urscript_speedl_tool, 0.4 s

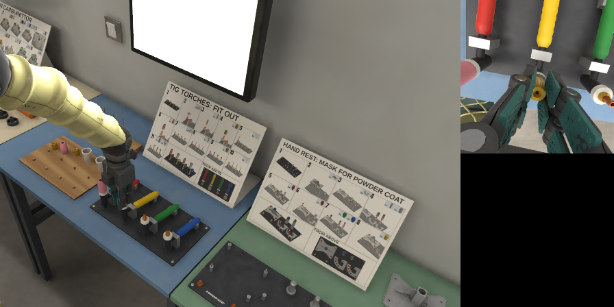R -236 912 830, 1 100 2, 76 0 -65, 14. Base. Camera 1026, 6 64 76, 100 -10 0

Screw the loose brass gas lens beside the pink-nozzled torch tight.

speedl(in_tool([-0.001, -0.002, 0.000, 0.00, 0.00, -0.01]), a=5)
rq_move(189)
set_base([0.000, 0.000, 0.000])
